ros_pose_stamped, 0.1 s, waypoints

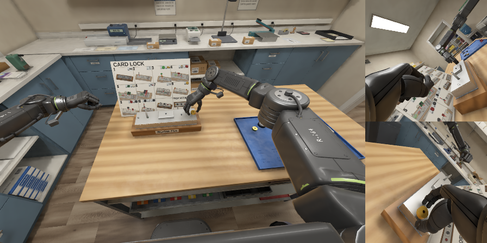R 605 -101 94, 0 0 -100, -22 98 0, 36, tips 12 15 104, 20 64 105, 5 64 105, -8 34 55, -18 33 50. L 597 321 171, 29 -62 -73, -24 69 -68, 0, tips 29 -54 85, 17 -35 54, 4 -34 54, -8 -32 49, -19 -32 46. Base. Head -5 48. Camera 134 -5 551, 66 -6 -75, -9 -100 0
right_pose: {position: {x: 0.6049, y: -0.1012, z: 0.0944}, orientation: {x: 0.108, y: -0.994, z: 0.001, w: 0.002}}
right_gripper: {position: 0.0363}
right_thumb: {thumb_x: 0.0124, thumb_y: 0.0149, thumb_z: 0.1045}
right_index: {index_x: 0.0199, index_y: 0.0637, index_z: 0.1053}
right_middle: {middle_x: 0.0049, middle_y: 0.0640, middle_z: 0.1052}
right_ring: {ring_x: -0.0084, ring_y: 0.0337, ring_z: 0.0553}
right_little: {little_x: -0.0180, little_y: 0.0329, little_z: 0.0497}
left_pose: {position: {x: 0.5973, y: 0.3210, z: 0.1705}, orientation: {x: -0.169, y: 0.915, z: -0.355, w: 0.094}}
left_gripper: {position: 0.0000}
left_thumb: {thumb_x: 0.0294, thumb_y: -0.0545, thumb_z: 0.0855}
left_index: {index_x: 0.0169, index_y: -0.0347, index_z: 0.0536}
left_middle: {middle_x: 0.0044, middle_y: -0.0340, middle_z: 0.0537}
left_ring: {ring_x: -0.0082, ring_y: -0.0318, ring_z: 0.0492}
left_little: {little_x: -0.0187, little_y: -0.0317, little_z: 0.0460}
base: {forward: 0.0000, left: 0.0000, turn_left: 0.000}
head: {pan: -0.086, tilt: 0.838}

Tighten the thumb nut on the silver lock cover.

right_pose: {position: {x: 0.6043, y: -0.1008, z: 0.0946}, orientation: {x: 0.103, y: -0.995, z: 0.005, w: 0.003}}
right_gripper: {position: 0.0293}
right_thumb: {thumb_x: 0.0124, thumb_y: 0.0199, thumb_z: 0.1045}
right_index: {index_x: 0.0199, index_y: 0.0587, index_z: 0.1053}
right_middle: {middle_x: 0.0049, middle_y: 0.0590, middle_z: 0.1052}
right_ring: {ring_x: -0.0085, ring_y: 0.0338, ring_z: 0.0537}
right_little: {little_x: -0.0172, little_y: 0.0323, little_z: 0.0497}
left_pose: {position: {x: 0.5980, y: 0.3203, z: 0.1701}, orientation: {x: -0.169, y: 0.915, z: -0.355, w: 0.094}}
left_thumb: {thumb_x: 0.0290, thumb_y: -0.0552, thumb_z: 0.0854}
left_index: {index_x: 0.0169, index_y: -0.0347, index_z: 0.0534}
left_middle: {middle_x: 0.0044, middle_y: -0.0340, middle_z: 0.0536}
left_ring: {ring_x: -0.0084, ring_y: -0.0320, ring_z: 0.0497}
left_little: {little_x: -0.0183, little_y: -0.0312, little_z: 0.0459}
base: {forward: 0.0000, left: 0.0005, turn_left: 0.000}
head: {pan: -0.089, tilt: 0.838}
